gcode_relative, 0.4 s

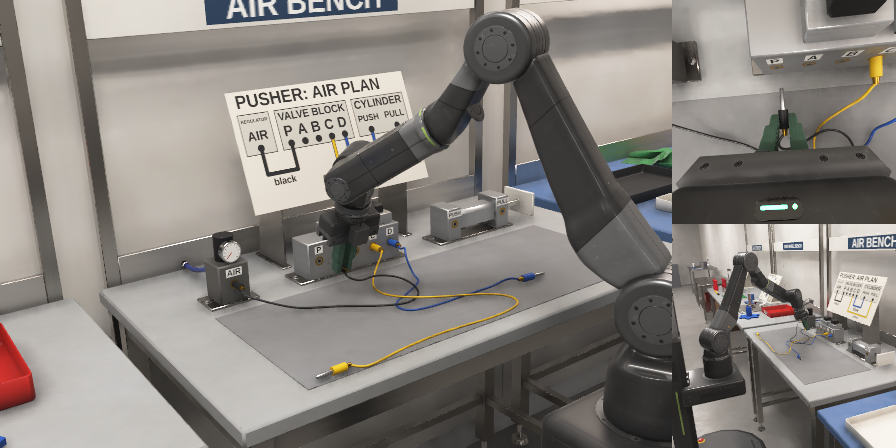R 641 168 57, 34 -1 -94, 0 -100 1, 13. Base. Camera -533 928 583, 80 -51 -30, -55 -83 -5

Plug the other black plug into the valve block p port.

G91 G1 X7.3 Y4.6 Z-3.8 A0.0 B0.0 C0.0 S0.0
